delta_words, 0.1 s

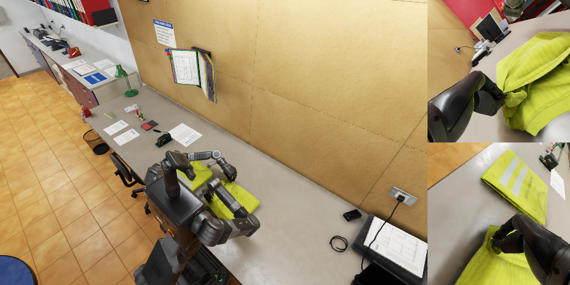R -104 1309 841, 17 97 -19, -65 26 71, 0, tips 15 42 125, 22 53 126, 6 53 126, -13 47 122, -27 49 109. L 57 1308 1001, 23 95 -21, -69 31 65, 0, tips 15 -39 123, 22 -49 125, 4 -47 125, -12 -47 121, -28 -49 109. Base. Camera 1359, -4 68 74, 100 6 0

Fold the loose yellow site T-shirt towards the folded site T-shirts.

R left 5 down 7 away 8t506541476i497475488m499488494r500501500l500501500 L left 10 down 7 away 10t505466481i496523488m502511494r500500500l500499500 B500500500
